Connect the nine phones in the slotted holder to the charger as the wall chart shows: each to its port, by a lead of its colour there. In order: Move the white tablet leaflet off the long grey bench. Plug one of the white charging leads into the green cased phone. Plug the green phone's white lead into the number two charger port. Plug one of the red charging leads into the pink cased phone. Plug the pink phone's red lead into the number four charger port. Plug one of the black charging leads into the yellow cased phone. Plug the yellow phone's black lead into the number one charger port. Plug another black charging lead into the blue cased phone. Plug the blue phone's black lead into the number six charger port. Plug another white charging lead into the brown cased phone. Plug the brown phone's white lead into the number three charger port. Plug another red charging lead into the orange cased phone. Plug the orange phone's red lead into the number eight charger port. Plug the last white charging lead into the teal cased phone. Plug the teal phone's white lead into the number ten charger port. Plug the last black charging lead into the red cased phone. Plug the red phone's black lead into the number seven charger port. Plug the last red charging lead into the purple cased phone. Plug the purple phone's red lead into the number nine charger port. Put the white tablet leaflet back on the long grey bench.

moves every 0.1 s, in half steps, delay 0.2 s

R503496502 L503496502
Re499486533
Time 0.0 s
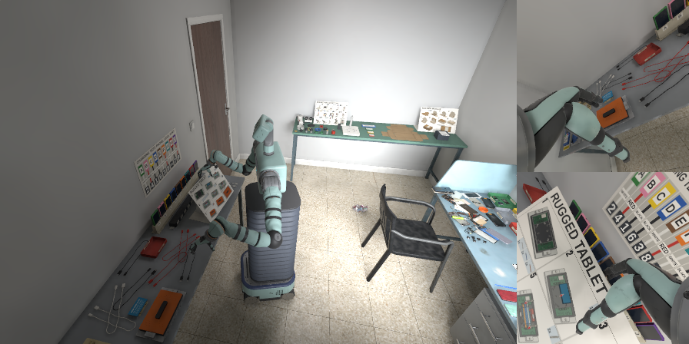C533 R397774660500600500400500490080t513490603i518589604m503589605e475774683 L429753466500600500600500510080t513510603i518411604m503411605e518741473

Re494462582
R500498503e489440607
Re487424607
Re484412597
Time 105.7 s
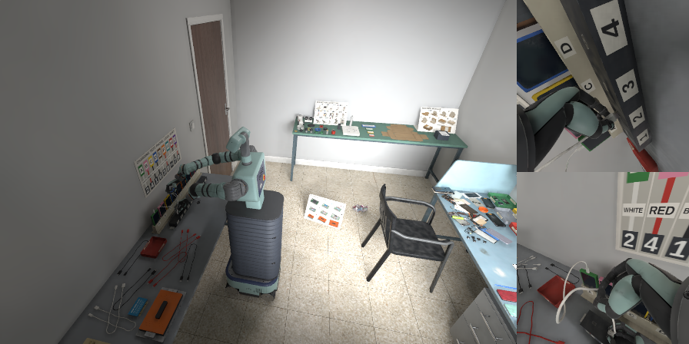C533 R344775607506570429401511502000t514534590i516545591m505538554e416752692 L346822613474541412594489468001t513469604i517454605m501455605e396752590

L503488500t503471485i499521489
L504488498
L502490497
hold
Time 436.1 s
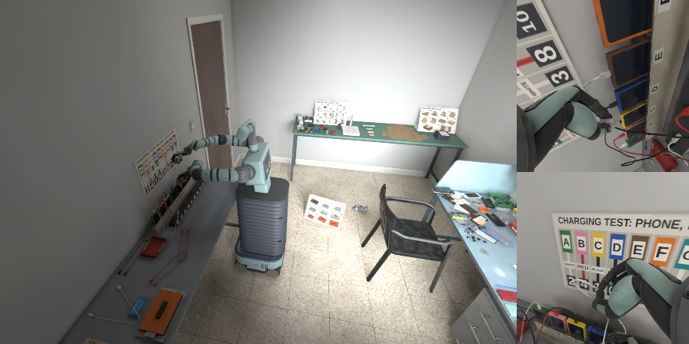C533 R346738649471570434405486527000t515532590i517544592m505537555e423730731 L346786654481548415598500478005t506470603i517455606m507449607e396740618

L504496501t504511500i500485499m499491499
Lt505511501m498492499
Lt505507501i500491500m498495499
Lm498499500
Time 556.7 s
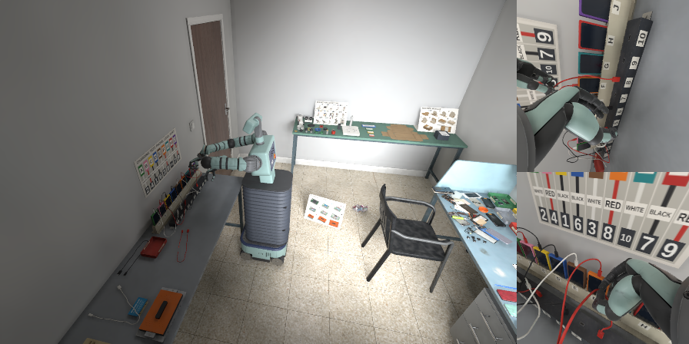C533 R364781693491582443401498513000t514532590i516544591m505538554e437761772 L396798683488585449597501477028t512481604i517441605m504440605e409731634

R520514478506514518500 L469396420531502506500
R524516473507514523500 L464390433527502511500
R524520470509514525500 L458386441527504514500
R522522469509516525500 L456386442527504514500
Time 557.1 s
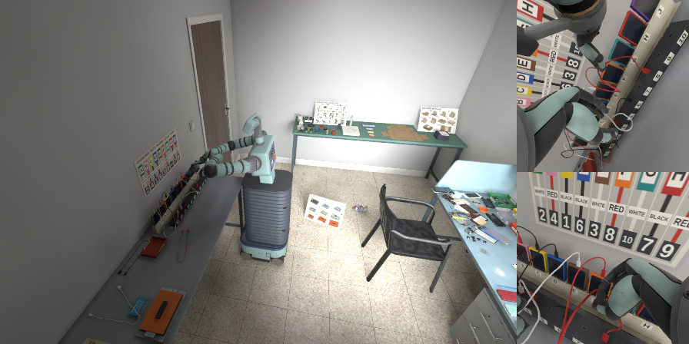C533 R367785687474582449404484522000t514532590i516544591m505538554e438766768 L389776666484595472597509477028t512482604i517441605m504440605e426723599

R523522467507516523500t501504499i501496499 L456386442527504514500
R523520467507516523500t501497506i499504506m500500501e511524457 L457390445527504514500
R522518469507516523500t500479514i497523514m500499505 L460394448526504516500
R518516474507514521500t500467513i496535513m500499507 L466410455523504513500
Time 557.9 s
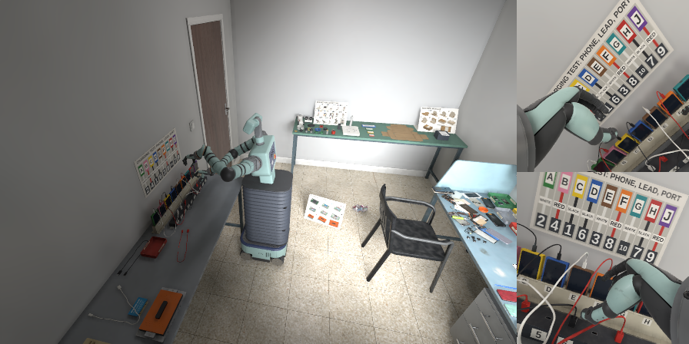C533 R373793676442574465419454537046t514500605i513581606m505536562e443777753 L372737646468594507592533479028t512482604i517441605m504440605e453715581

R499490507i500501500 L502494501
R499488507t500499500
R499486507
R502486507
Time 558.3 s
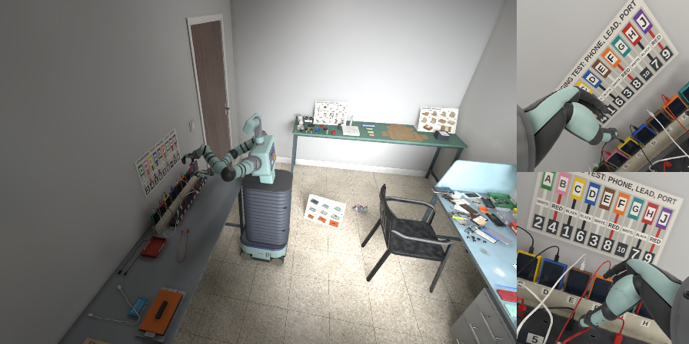C533 R372791677441573466420453537052t513496604i512583605m505537563e443777753 L371736646467594507592534480028t512482604i517441605m504440605e454715581

R504484508
R513472513
R523458516e496496518 L503496502502502501500
R528450520e496494518
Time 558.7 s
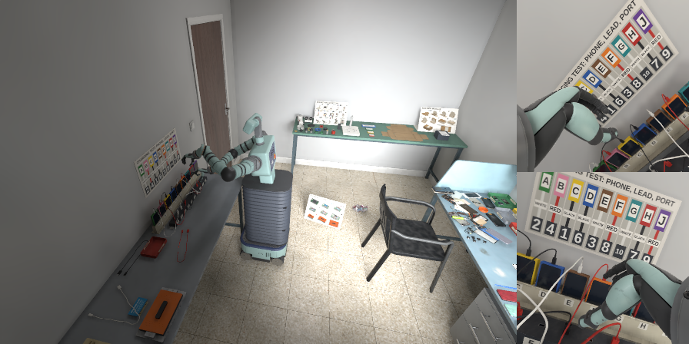C533 R373788678441573466420453537052t513495604i512583605m505537563e442777755 L371736645467594507592534480028t512482604i517441605m504440605e454715581

R529444521e498498516
R524434524e496494515
R517430526e493488512
R511438524
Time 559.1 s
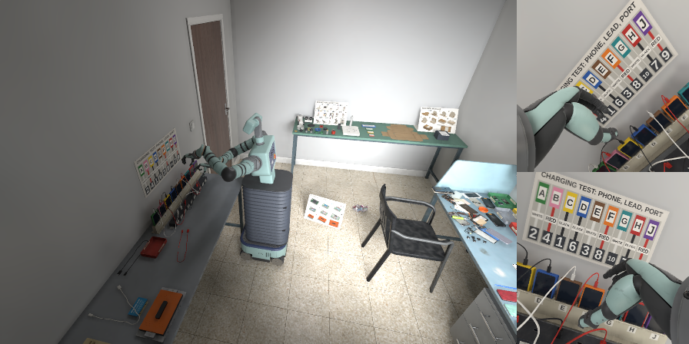C533 R378776683441573466420453537052t513495604i512583605m505537563e442776759 L371736646467594508592534479028t512482604i517441605m504440605e454715581

R506452518
R504472511
hold
hold
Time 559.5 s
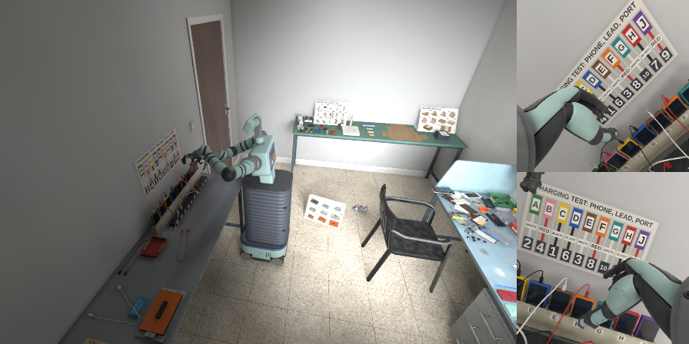C533 R380766686441573466420453537052t513495604i512583605m505537563e441774760 L371736646467594508592534479028t512482604i517441605m504440605e454715581

hold
hold
R503496502
R502496504 L503496505
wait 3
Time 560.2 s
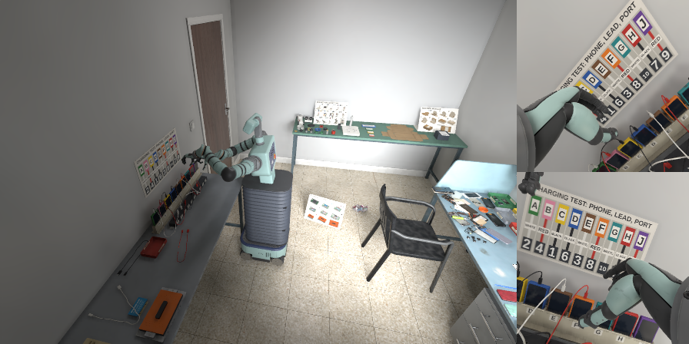C533 R380766687441573466420453537052t513495604i512583605m505537563e441774760 L371736646467594508592534479028t512482604i517441605m504440605e454715581

R508494519503500500500t500504498i500495496 L503498505
R512488540505500497500t500509493i500489488 L505500509
R519482563508500493500t500513487i500488487e502502542 L509502517
R522478584511500493500t500511488i501490490e505502555 L510504523
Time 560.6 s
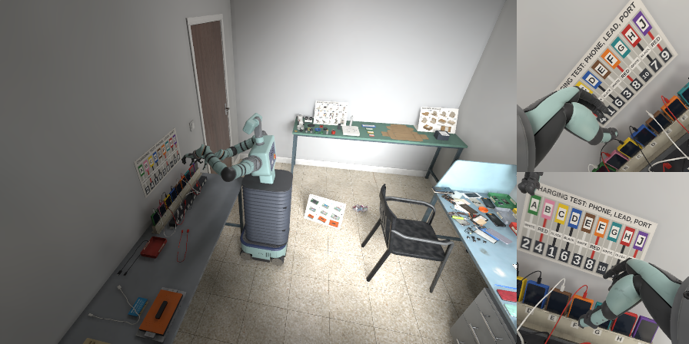C533 R380765690442574467420453536047t513498604i513578604m505537563e441775763 L371736646467594508592534479028t512482604i517441605m504440605e453715581

R524476598513500493500t500510492i501490496e511506560 L510506526
R525474604515502491500t501509497i501490499e514506560 L509506527
R526474605516502490500t501512499i501489500e515502558 L509506525
R525474607516502490500t501510500i500495500e517500559 L510506526
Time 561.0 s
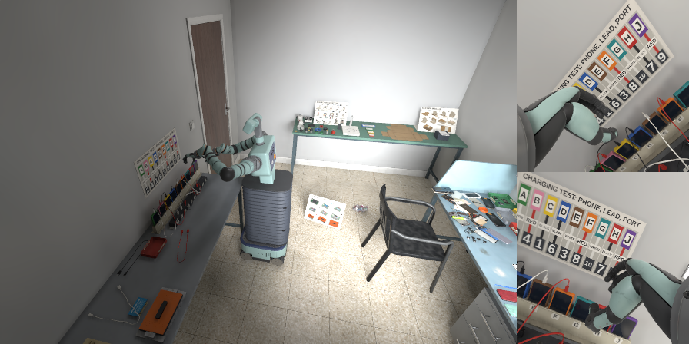C533 R385761709446580473417454533024t513513591i513564592m505537563e444776776 L373738651467594508592534479028t512482604i517441605m504440605e450716582

R526472605515502491500i501495500e520496559 L510506526
R527474608516502490500t501504500e521492560 L510506526
R527474608516502490500t500494499i501497499m500500499e523488561 L510506526
R527474608516502490500t500496500i500499500m499500500e526484564 L510508526
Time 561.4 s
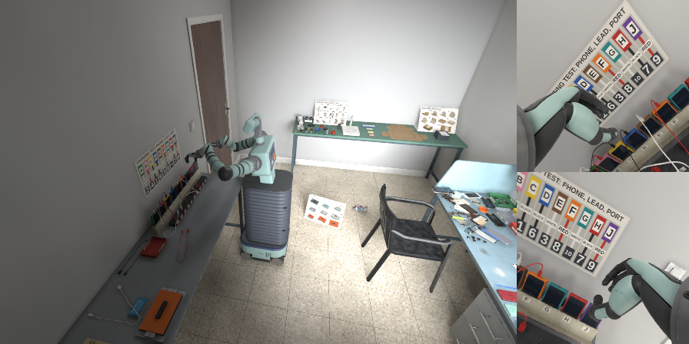C533 R390757729451585482415457529010t514523591i514556592m505537563e447777787 L374740656467594508592534479028t512482604i517441605m504440605e448716583

R527472608516502490500t500501500m499500500 L510506526
R527474608515502491500t500502500i500498500m500500499 L510506526
R526474605515502491500t500501500i499500500m501500500 L510508526
R526474605516502490500t500501500i500499500e542476559 L510506526
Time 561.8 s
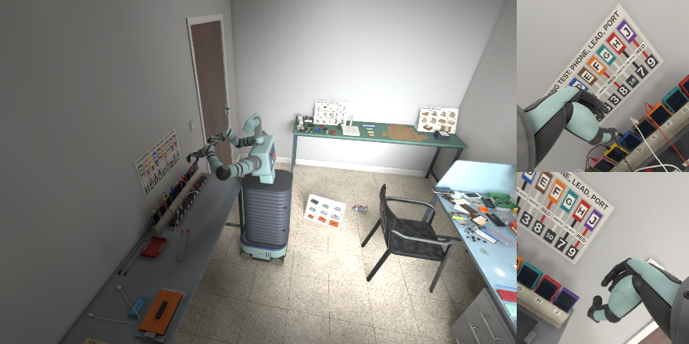C533 R397751756458590494411460524010t514522591i515554592m505537562e456772805 L376742662467594508592534479028t512482604i517441605m504440605e443716586

R524476598515502491500t500502500i500501500m500500501e541480548 L510506523
R521478586512502492500e537484540 L509506520
R517482565509502495500e526488526 L506504515
R512486543508502496500e518494516 L505500509
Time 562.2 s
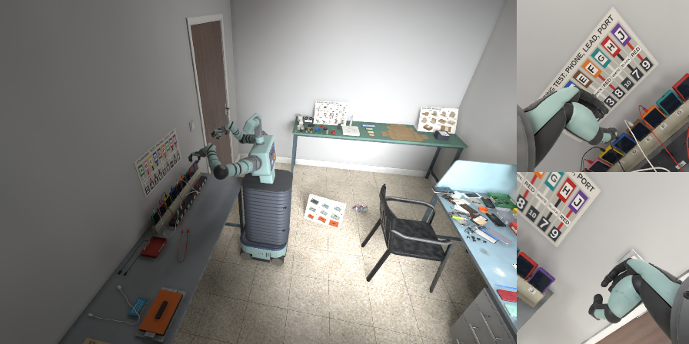C533 R402746779464593504409464521008t514524591i515553592m505537562e465768817 L378744667467594508592534479028t512482604i517441605m504440605e439717589

R507492521
L502498501
hold
hold
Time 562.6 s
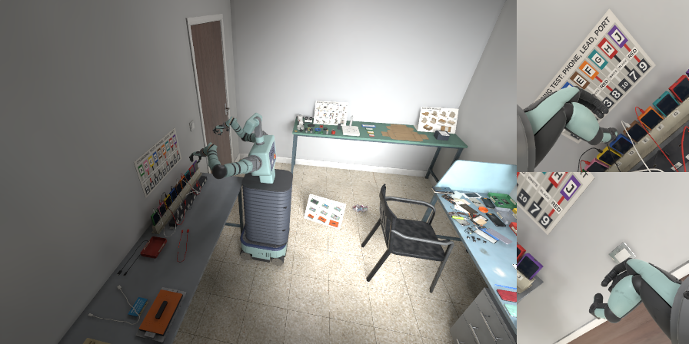C533 R404744787466594508408466520008t514525590i515554591m505537563e468767819 L378745669467594508592534479028t512482604i517441605m504440605e438717590

hold
L503496500
L502496497
R504496498
hold
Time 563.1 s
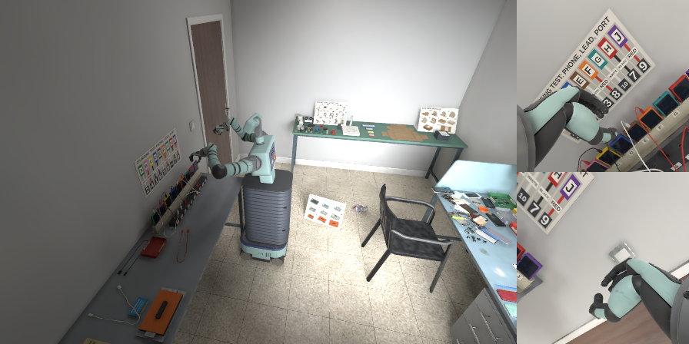C533 R404744787466594508408465520008t514525590i515554591m505537563e468766819 L378745669467594508592534479028t512482604i517441605m504440605e438717589

hold
hold
R501496496
R498492486502496501500e495486503
R496486469506492502500e497462513
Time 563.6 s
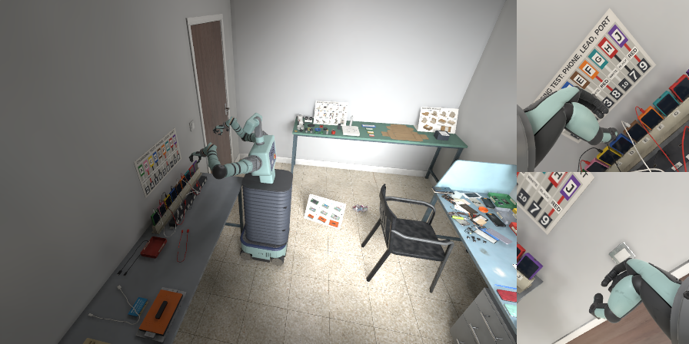C533 R404744787466594508408465520008t514525590i515554591m505537563e468766819 L378745669467594508592534479028t512482604i517441605m504440605e438717589

R495482455509490502500e499436520
R494482449510488503500e507414526
R496490456509490502500e519396528
R500498474506494499500e534388527
